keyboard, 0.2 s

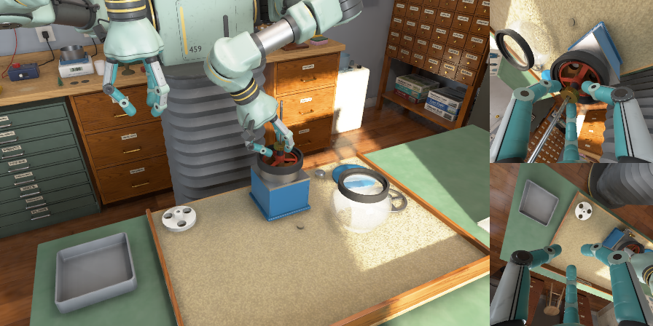R -186 256 593, 0 100 0, 92 0 38, 36, tips 0 -26 147, 22 13 147, -22 13 147. L 65 425 728, 45 88 12, -85 47 -23, 38, tips 0 27 146, 24 -13 147, -23 -13 146. Base. Camera 1393, -2 55 84, 100 3 0

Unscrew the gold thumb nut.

L> w2 e18
